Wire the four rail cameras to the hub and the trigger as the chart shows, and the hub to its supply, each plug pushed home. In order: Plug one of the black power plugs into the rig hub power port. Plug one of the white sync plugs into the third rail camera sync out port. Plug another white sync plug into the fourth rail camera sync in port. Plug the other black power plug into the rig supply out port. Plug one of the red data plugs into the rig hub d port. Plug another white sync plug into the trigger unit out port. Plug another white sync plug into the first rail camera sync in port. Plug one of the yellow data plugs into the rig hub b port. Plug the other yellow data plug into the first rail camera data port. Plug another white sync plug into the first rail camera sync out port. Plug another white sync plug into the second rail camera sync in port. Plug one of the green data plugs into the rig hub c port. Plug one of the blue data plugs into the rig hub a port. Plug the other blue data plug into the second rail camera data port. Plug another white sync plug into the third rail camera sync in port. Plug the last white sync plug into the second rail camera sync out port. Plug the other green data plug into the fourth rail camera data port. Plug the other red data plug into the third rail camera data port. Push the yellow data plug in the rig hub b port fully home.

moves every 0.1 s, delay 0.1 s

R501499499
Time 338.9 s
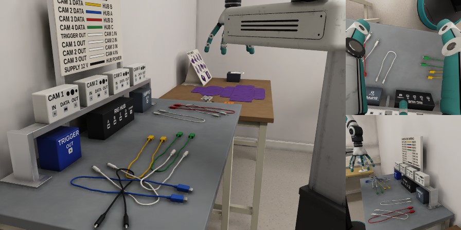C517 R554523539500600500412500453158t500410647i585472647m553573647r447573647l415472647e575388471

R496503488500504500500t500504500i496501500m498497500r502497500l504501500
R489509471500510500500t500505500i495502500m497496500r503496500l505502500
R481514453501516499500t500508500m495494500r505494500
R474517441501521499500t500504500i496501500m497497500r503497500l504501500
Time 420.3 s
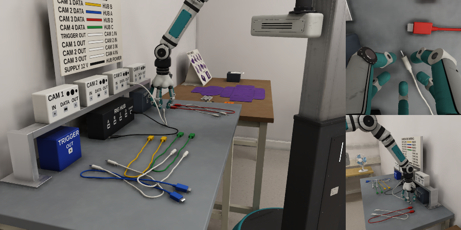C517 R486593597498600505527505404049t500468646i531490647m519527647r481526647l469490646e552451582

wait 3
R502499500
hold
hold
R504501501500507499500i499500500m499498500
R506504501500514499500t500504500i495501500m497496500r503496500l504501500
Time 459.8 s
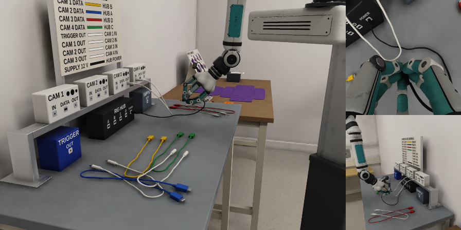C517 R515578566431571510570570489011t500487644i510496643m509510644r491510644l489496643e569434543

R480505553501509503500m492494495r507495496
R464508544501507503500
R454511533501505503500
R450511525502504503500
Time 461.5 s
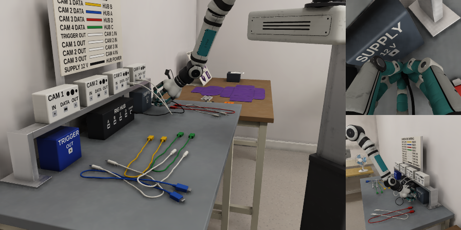C517 R479590601429566523563575479010t500487644i510496643m509509645r490509645l490496643e557463542

R497498501501499503500
R496497502501499503500l507503496
R496497502r509493494
R497498501
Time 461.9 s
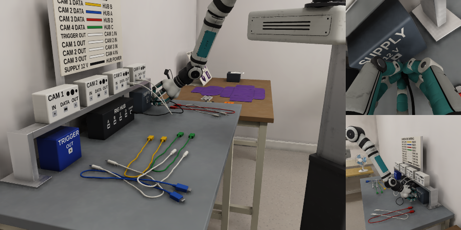C517 R477590602426563523560578481010t500487644i510496643m509509645r490509645l490496643e558465542

R497498501
R498499501
hold
hold
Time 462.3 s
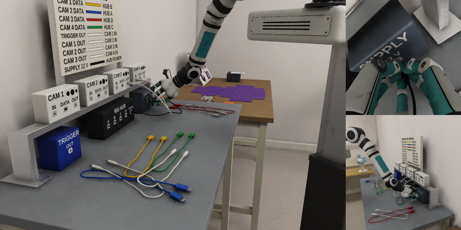C517 R475590603426563523560578481010t500488644i510496643m509509645r491509645l490496643e557466542

R500499500
R499499500t500505497i491503495m491491493r509491493l508504495
R498499500
R498499500
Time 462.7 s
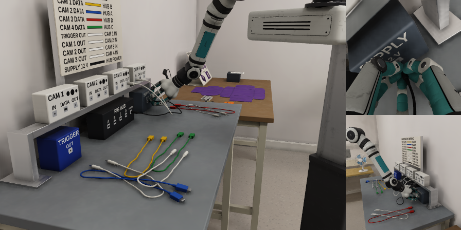C517 R475590603426563523560578481010t500488644i510496643m509509645r491509645l490496643e557466542

R497499500t500505497
R497499501
R497499501
R496499501
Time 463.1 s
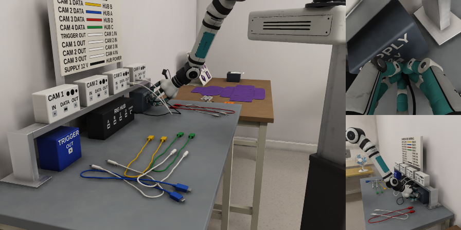C517 R474590603426563523560578481010t500488643i509497643m509509645r490509645l490496643e557467542

R495499501
Rt500502499i495502498m493494495r507495496l504502498
Rt500497501i503499501m498500499r502501499l497499501
R498498499t500490503i511496503m503508501r497508501l489497503
